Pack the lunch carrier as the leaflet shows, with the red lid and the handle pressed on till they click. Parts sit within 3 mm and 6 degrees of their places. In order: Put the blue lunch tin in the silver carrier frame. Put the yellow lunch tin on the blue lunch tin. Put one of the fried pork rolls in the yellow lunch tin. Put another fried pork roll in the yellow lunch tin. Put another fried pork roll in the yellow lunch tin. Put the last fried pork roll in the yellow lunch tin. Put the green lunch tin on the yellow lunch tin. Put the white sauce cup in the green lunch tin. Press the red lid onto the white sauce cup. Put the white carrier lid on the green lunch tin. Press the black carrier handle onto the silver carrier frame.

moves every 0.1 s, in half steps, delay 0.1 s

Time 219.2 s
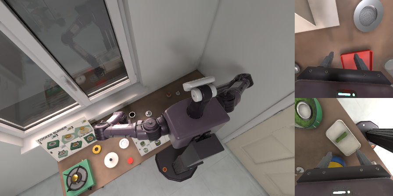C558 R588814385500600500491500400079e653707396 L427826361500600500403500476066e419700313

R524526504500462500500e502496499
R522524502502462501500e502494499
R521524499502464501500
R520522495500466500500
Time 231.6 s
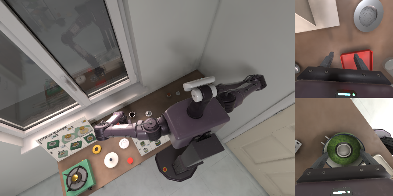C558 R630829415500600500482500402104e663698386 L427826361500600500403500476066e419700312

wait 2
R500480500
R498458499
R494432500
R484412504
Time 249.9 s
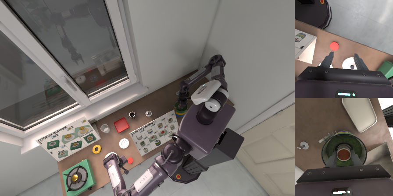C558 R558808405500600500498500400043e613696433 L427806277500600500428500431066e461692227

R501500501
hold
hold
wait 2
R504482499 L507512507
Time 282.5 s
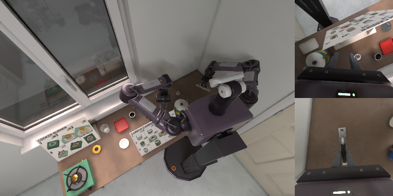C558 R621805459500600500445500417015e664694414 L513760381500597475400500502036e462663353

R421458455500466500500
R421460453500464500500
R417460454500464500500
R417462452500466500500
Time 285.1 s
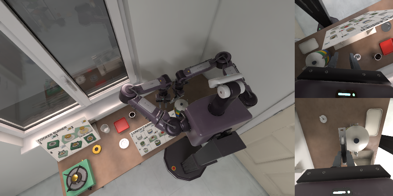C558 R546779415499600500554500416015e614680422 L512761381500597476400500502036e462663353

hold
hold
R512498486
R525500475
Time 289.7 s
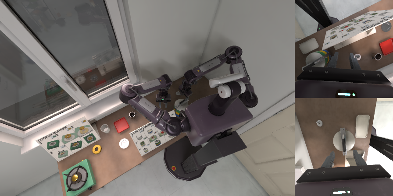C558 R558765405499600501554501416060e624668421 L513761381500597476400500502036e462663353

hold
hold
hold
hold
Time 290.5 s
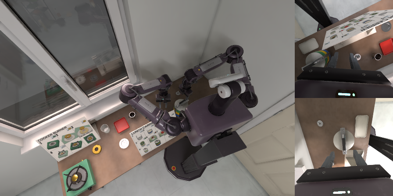C558 R558763405499600501554501416060e625667420 L513761381500597476400500502036e462663353

hold
hold
hold
hold
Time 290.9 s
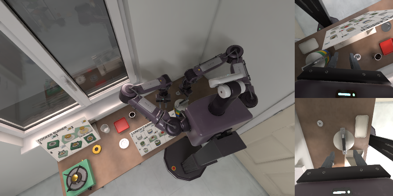C558 R558763405499600501554501416060e625667420 L513761381500597476400500502036e462663353

done
